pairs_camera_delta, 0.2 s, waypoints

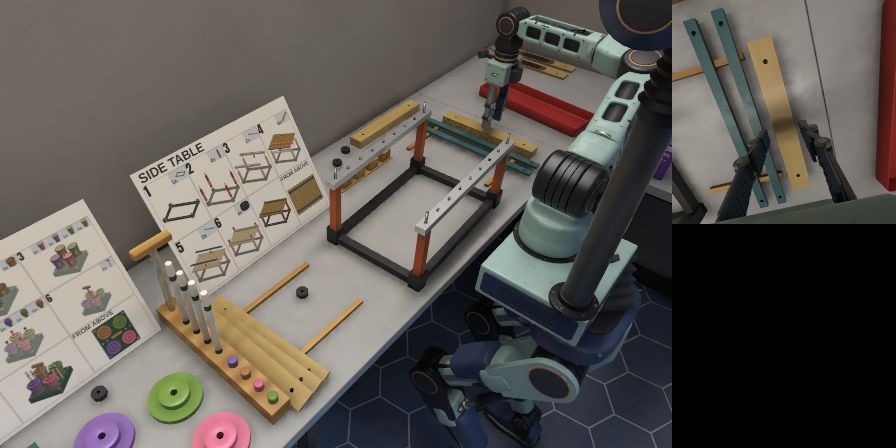R 462 -314 1554, 0 75 66, 67 -49 55, 52. Base. Camera 880, 0 -74 -67

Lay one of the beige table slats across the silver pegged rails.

position x=+0 y=+7 z=+5 rotation rx=+0.1 ry=+0.0 rz=+0.1
